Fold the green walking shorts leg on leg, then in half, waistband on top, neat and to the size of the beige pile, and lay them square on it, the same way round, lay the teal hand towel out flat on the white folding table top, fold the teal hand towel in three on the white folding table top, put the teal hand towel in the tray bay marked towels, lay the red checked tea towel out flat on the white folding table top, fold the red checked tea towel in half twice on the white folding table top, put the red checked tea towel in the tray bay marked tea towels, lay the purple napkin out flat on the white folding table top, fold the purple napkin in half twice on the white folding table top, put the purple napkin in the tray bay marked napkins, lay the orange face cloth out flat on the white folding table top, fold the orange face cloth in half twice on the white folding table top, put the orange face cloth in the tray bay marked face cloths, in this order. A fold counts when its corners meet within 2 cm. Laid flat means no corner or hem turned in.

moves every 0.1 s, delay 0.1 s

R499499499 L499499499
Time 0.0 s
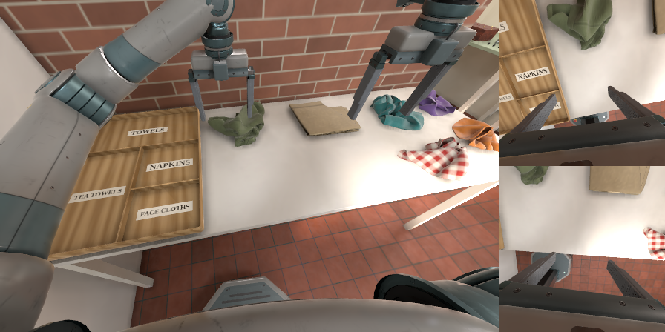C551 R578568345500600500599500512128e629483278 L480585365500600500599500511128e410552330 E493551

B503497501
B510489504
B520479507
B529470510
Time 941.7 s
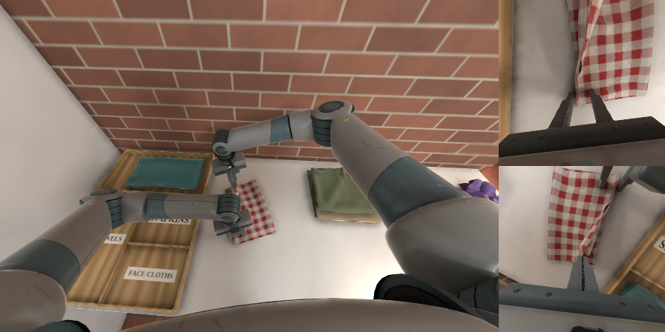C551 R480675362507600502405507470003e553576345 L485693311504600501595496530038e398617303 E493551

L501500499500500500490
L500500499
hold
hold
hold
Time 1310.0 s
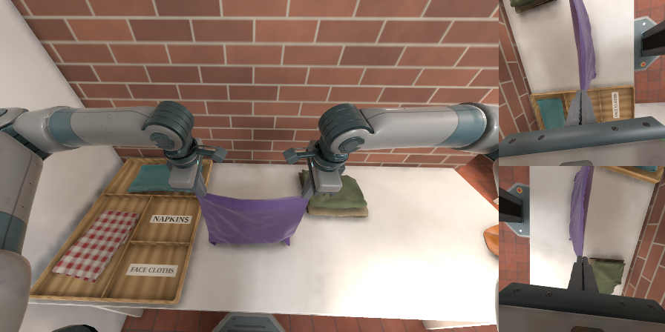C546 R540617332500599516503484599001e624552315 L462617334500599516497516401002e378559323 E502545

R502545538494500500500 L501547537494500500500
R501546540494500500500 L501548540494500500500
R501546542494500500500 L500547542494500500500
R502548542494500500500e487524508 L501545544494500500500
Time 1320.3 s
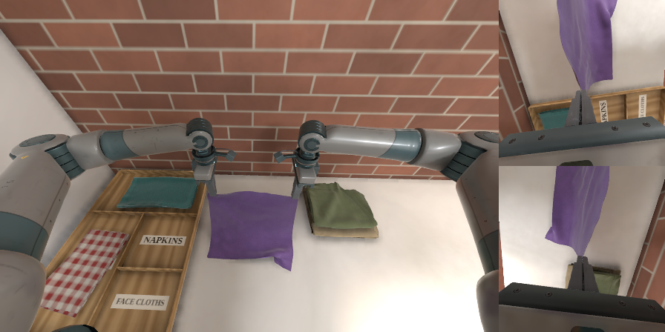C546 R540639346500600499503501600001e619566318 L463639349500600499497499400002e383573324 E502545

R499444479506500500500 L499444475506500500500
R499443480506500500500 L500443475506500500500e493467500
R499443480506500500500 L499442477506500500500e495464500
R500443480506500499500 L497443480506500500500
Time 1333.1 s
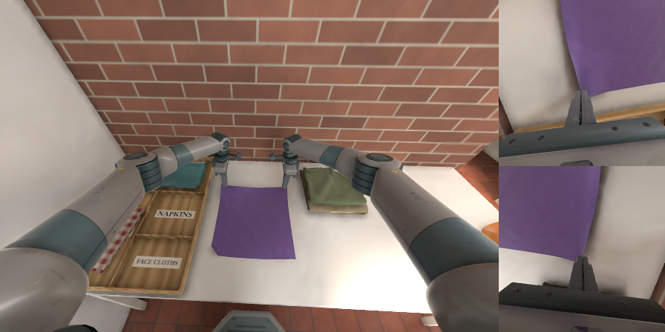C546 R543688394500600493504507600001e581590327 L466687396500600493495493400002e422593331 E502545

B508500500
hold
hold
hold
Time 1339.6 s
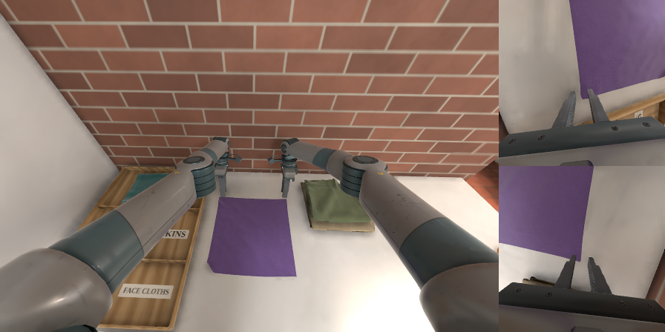C546 R542692386499597476503524597030e574593329 L464694388499595468497468405030e461595330 E502545

L499497495500500500500
hold
hold
hold
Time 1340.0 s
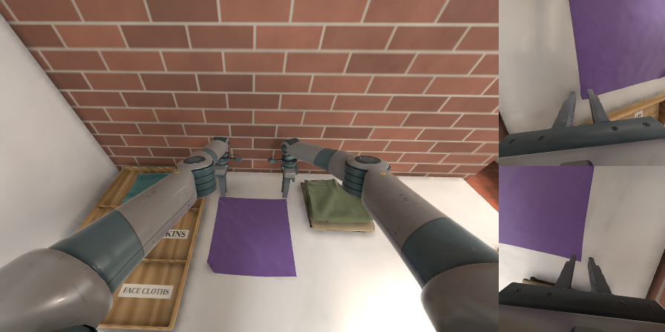C546 R542692385499597477503523597030e575593329 L464693388499595468497468405030e461595330 E502545

hold
R500497498 L500496495
R500491498e492494501 L500490495e493494501
R500481498e492485501 L500480496e492485501
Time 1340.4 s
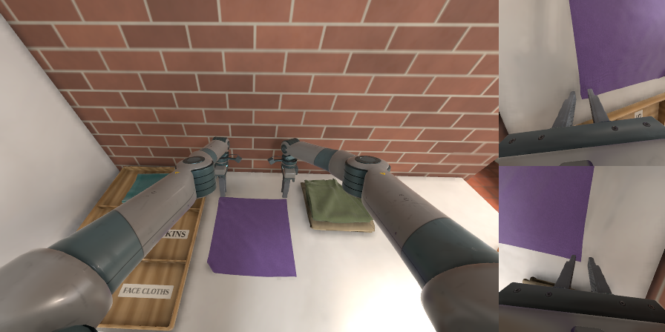C546 R542691385499597477503523597030e576593328 L464693387499595468497468405030e461595330 E502545

R500471498e493476501 L496471496e494475501
R499466498e494471501 L497465495e495470501
R499465498e493470501 L498464494e495469501
R500469498e490472501 L494467495e491471501
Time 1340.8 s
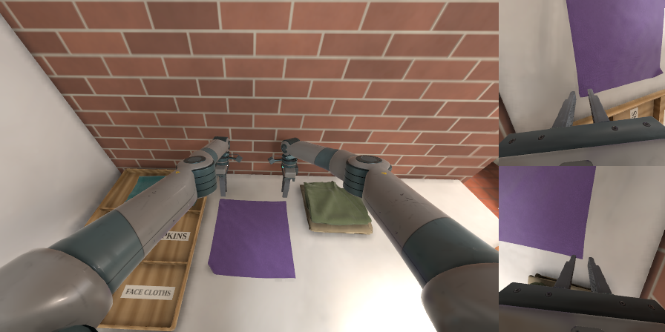C546 R542691385499597477503523597030e576592328 L465693388499595468496468405030e462595330 E502545

R500477498e489479501 L493476495e488479501
Le488489501
hold
hold
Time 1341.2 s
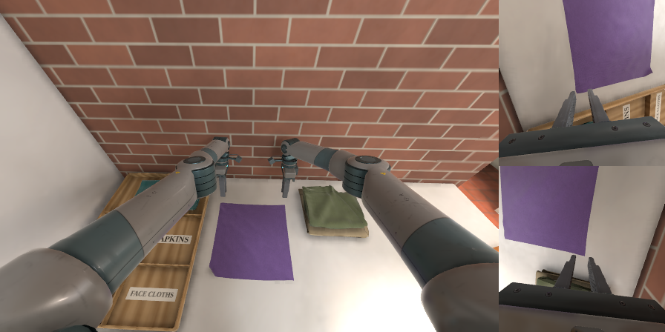C546 R542691385499597477503523597030e575593329 L463693388499595468497468405030e461595330 E502545

hold
hold
hold
hold
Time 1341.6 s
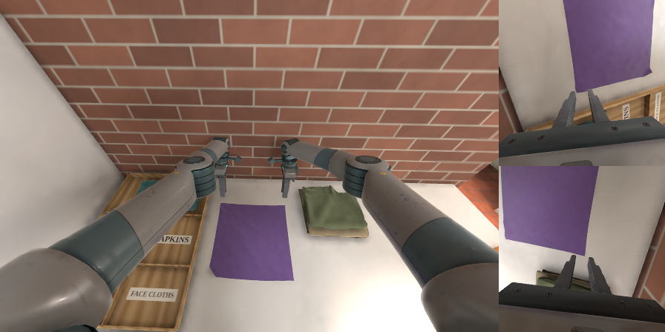C546 R542691385499597477503523597030e576593328 L464693387499595468497468405030e461595330 E502545

B497500500
B485500500
B469500500
B455500500
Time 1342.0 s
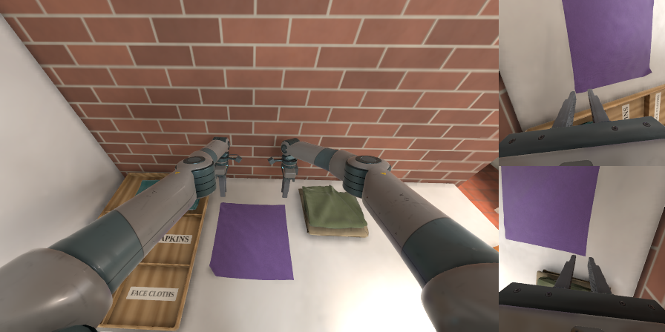C546 R542692384499597476503524597030e576592323 L464694386499594467497467406030e461595325 E502545

B450501501
L492493488 B453501501
L489497492499498501500 B465500500
B482500500
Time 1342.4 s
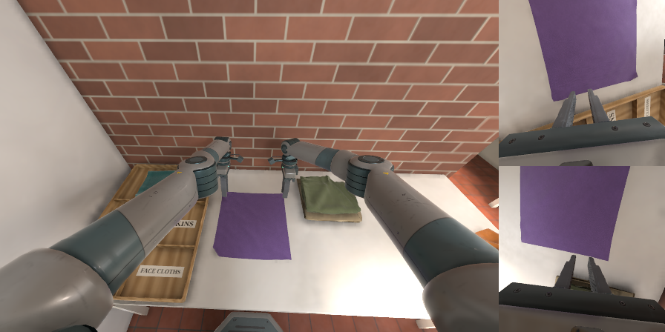C545 R542690386499598478503522597030e577593330 L465692388499595468495468405030e462595332 E502545

L497504504499500500500
hold
hold
hold
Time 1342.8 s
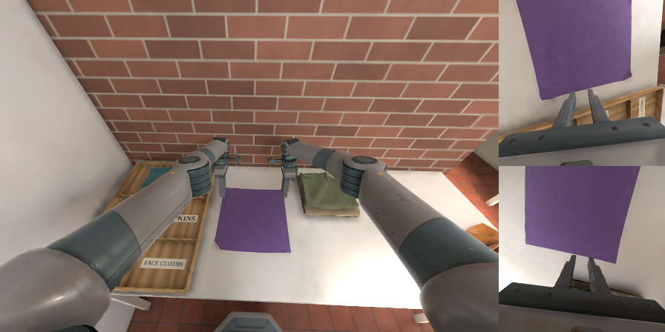C546 R542692385499597477503524597030e575593327 L463694387498594467497467406030e458596329 E502545

hold
hold
hold
hold
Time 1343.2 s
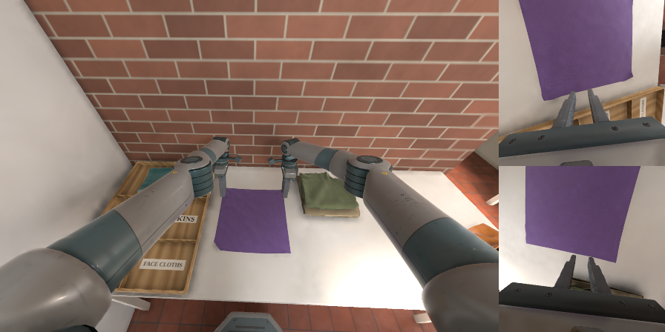C546 R542691386499597477503523597030e576593329 L463693388498595468497468405030e458595331 E502545

hold
hold
hold
L500496494
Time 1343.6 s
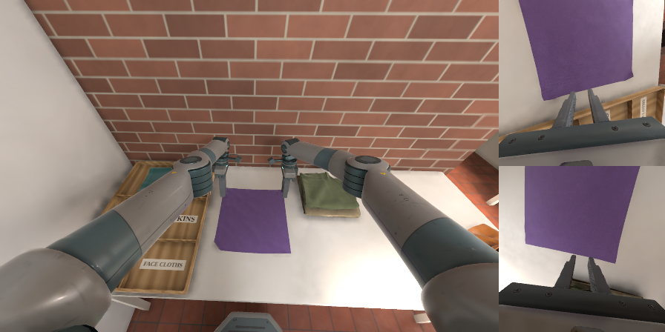C546 R542692385499597477503523597030e576593328 L464694387499594467497467406030e458595330 E502545

hold
hold
hold
L498497496
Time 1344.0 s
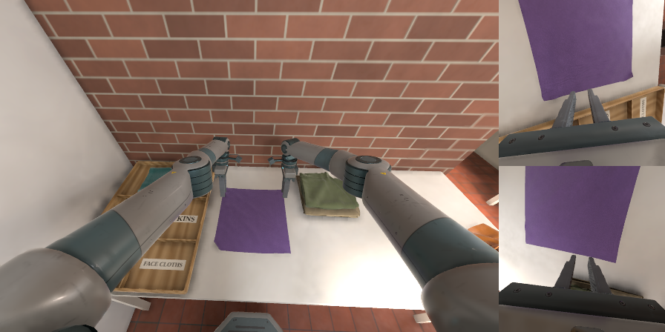C546 R542691385499597477503523597030e576593328 L464693388498595467497467406030e458596331 E502545

L498497497501501500500
L498496499502501501500
L498496501503501501500e488500502
L499495502503502502500e484500503
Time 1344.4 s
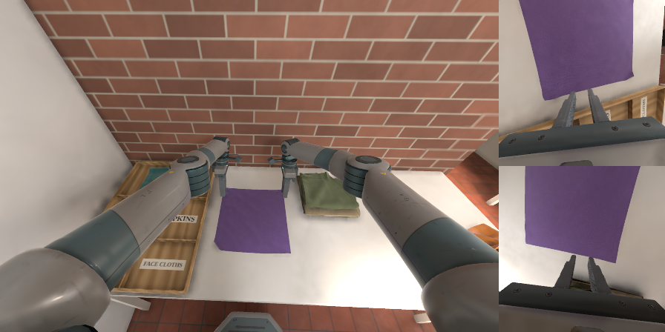C546 R542691385499597477503523597030e576593328 L463693389498595468496468405030e456595331 E502545

L498494503504503502500e478500504
L498494503504503502500e477499504
L497493504505503502500e476498503
L497493504505503502500e476498503
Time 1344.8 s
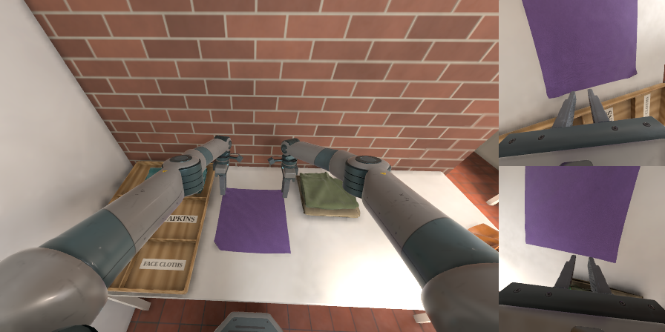C546 R542691385499597477503523597030e576593328 L463693391495596472494472404030e448595332 E502545

L498493503506504501500e475498503
L499493502506504501500e475497502
L499492500507505501500
L500492497507505501500
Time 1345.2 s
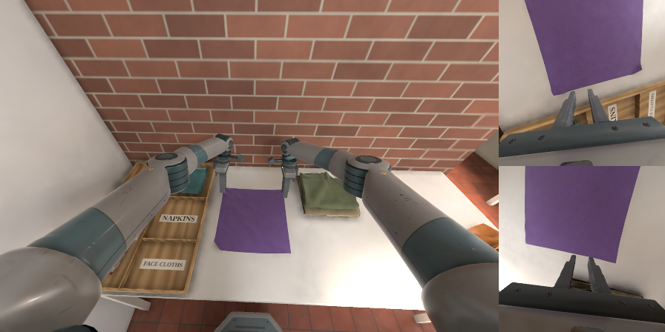C546 R542691385499597477503523597030e576593328 L463691393492597477491477403030e440594333 E502545

L501492494507505501500
L501493491506505501500
L502492487506505500500
L502492484506505499500
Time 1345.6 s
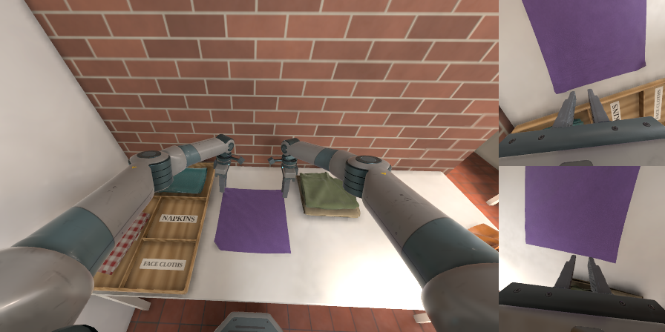C546 R542691385499597477503523597030e576593328 L463689392489598486486485402030e426592333 E502545

L502492479506505499500
L501492476505505498500e468494496
L502492472504504498500e469492496
L502491469504504497500e469492495
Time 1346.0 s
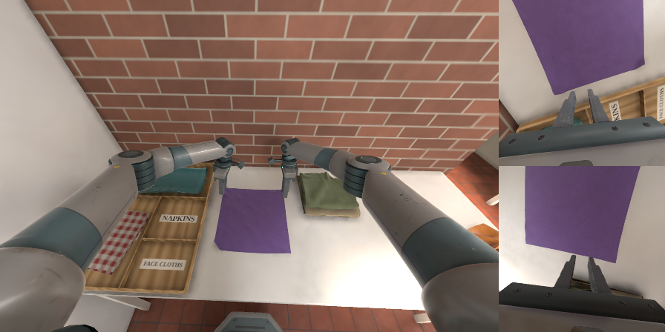C546 R542691385499597477503523597030e576593328 L464687386489599493480491402030e414590332 E502545

L502491466503504497500e470494494
L502491464502504496500e471494492
L502491463502504496500e473495492
L502491463501503496500e475495492
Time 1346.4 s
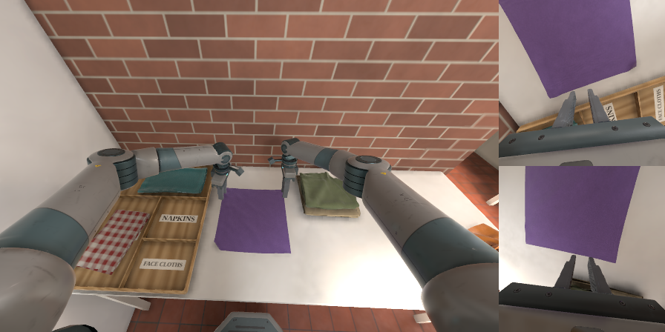C546 R542691385499597477503523597030e576593328 L464685378492600498476496403030e406588330 E502545

L502491464501503496500e477495493
L502491466501502496500e479496493
L501492468500502497500e482496494
L501493471500502497500e485497494
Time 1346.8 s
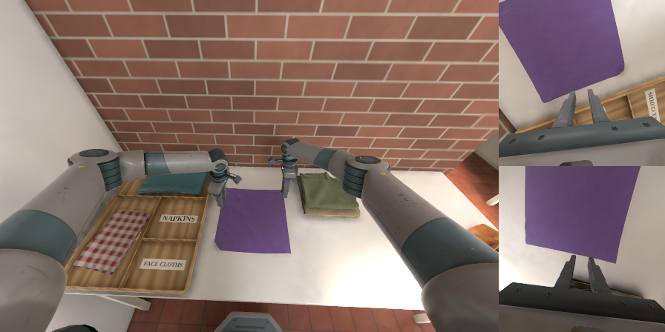C546 R542691385499597477503523597030e576593329 L465682366497600500473499404030e396586327 E502545

L501494475e488497495
L501494480500501498500e490498496
L501496485500501498500e494499497
L501497490
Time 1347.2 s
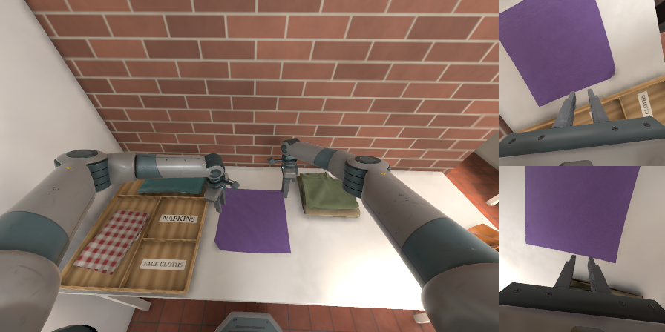C546 R542691385499597477503523597030e576593329 L465681359499600500471500404030e392585326 E502545

L500498494
hold
hold
hold
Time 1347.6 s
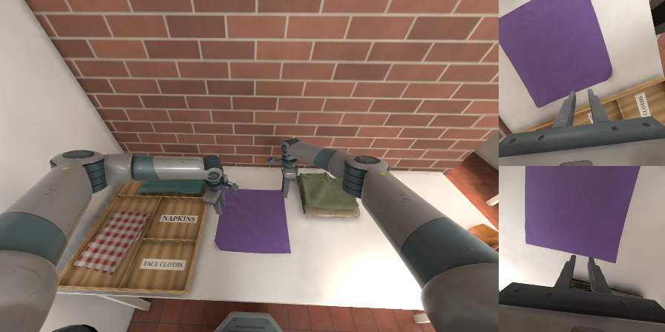C546 R542692385499597477503523597030e576593329 L465680357500600500471500404030e391585325 E502545

R500495489502500500500 L500499497500501500497
R500492478504500500500 L500499496500503500491
R500488466506500500500 L500500494500505500500
R500486457507500500504 L501500493500506500495
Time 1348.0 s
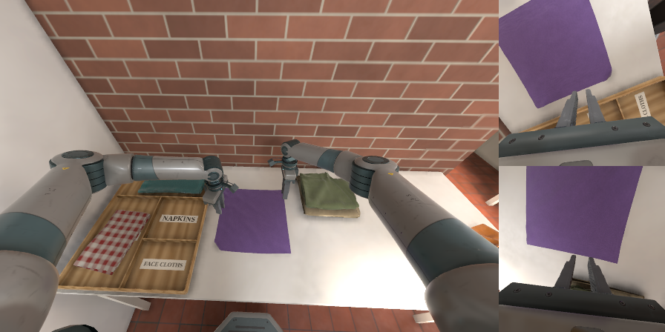C546 R542690381500598480503520598030e585592327 L465680356500600500468500405021e391585325 E502545

R498484451508500500500 L501500492500506500500
R498482446509500500500 L501500492500507500494
R497481443509500500500e550487482 L500501492500507500500
R499481440510500500500e545488481 L500501492500508500500
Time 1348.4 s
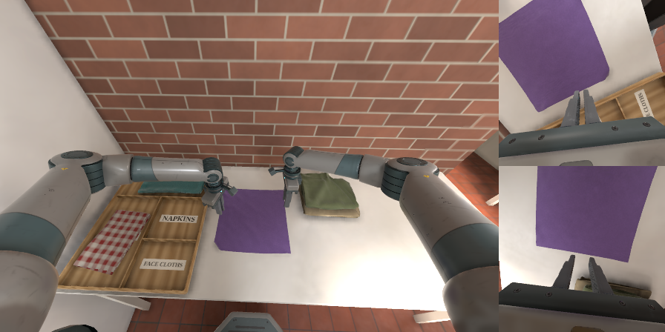C546 R541686368500599489503511599034e599589323 L465681354500600500463500407010e390585325 E502545

R499482445508501501500e537490483 L501500492500507500500
R500485454507500501503 L501499494500506500500
R500490468 L501500495
R499494481502500500495 L500500498500502500503
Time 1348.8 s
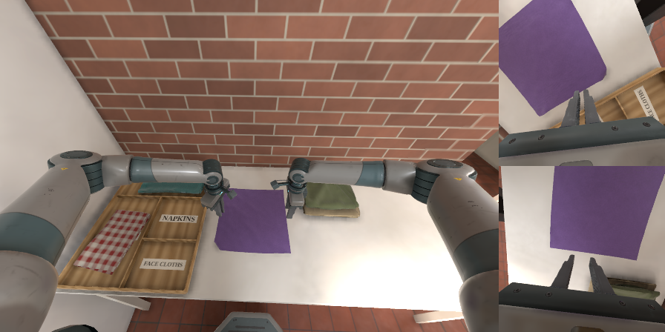C546 R541681352500600499503501600037e612585317 L465681352500600500456500410010e390585325 E502545

L500500499
L500499499500501500497
R500499498
hold
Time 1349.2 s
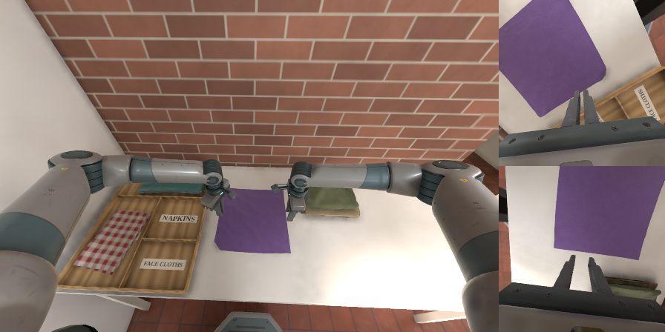C546 R541680349500600500504500600032e615585316 L466681352500600500455500411007e390585325 E502545

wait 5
R500500500
hold
hold
hold
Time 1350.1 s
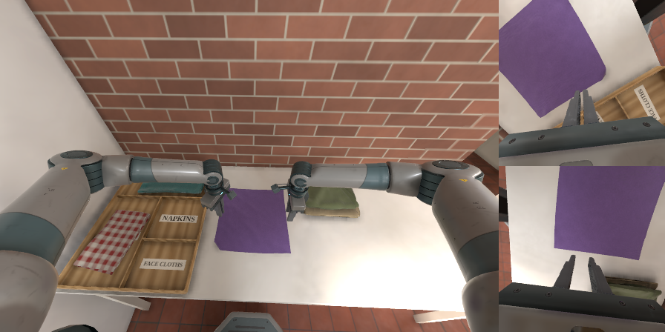C546 R541680349500600500503500600032e615585316 L466681352500600500454500411007e390585325 E502545

R500500499 L500500499
R500505499e498506501 L500505499e502505502
R500514499e498515501 L500514499e502514502
R500523499e498524501 L500523499e502524501
R500530500e498530501 L500530499e503530500
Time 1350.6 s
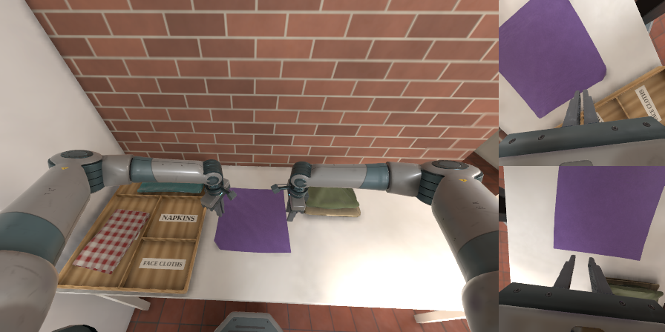C546 R541680349500600500503500600032e614585316 L466681352500600500454500411007e390585325 E502545

R499532500e497532500 L500533499e503532500
R499530499e498530500 L500531499e503530500
R499523499e499526501 L500524499e501526501
Re500518501 Le500518501
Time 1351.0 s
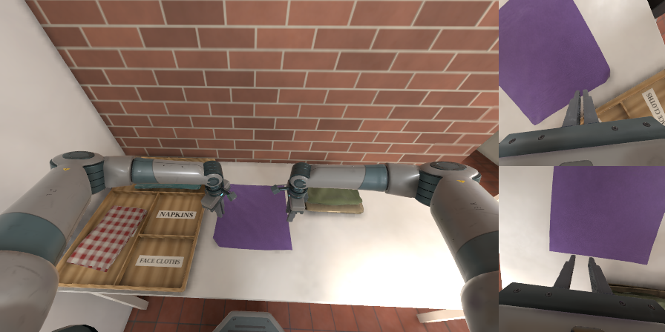C546 R541682349500600500504500600032e614585316 L466683352500600500454500411007e390585325 E502545

R500506499
R500501499
hold
hold
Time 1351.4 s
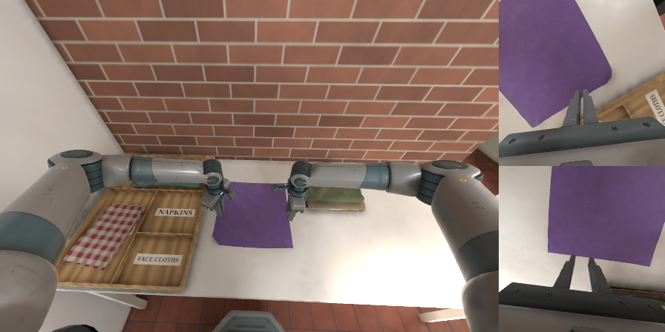C546 R541680350500600500503500600032e614585316 L466681352500600500454500411007e390585325 E502545

hold
L501504489500504500500
L502508479500508500503
L504513468500514500503
L505515463500518500490
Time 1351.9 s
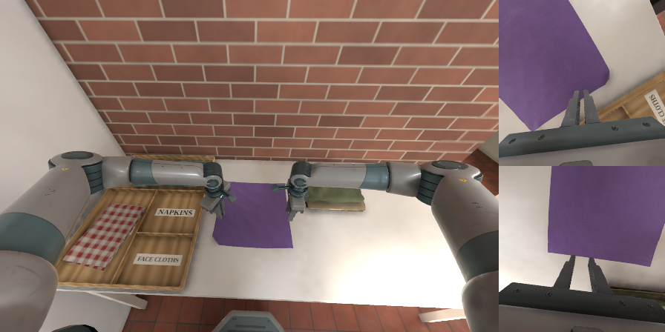C546 R541680349500600500503500600032e614585316 L466683347500600500448500414010e390586324 E502545

L504517463500521500500
L502518466500521500500
L498519472500517500500
L494518478500512500500
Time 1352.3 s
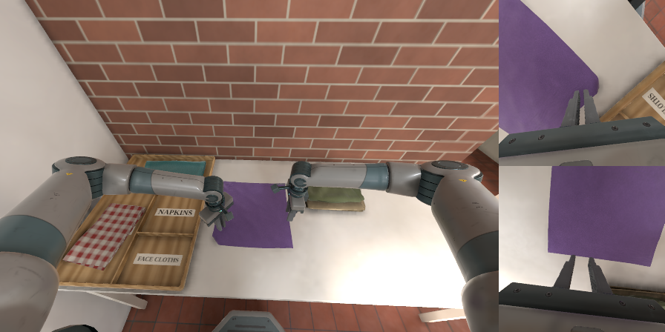C546 R541680350500600500503500600032e614585316 L467688338500600500433500426010e390589324 E502545

R500499499 L489518483
L487517485
L485517485
L485516486
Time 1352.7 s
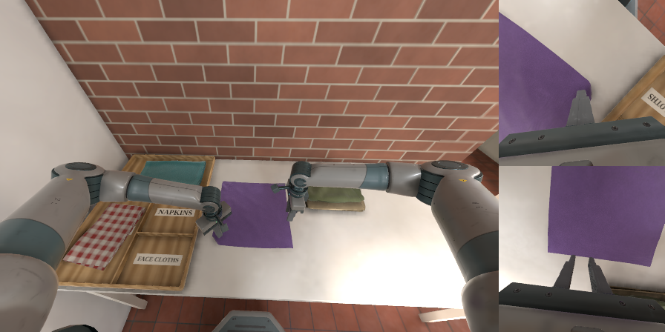C546 R541680350500600500503500600032e614585316 L464694332500600500427500432000e387593320 E502545

L487514488
L491512491
L494508494
L497504497
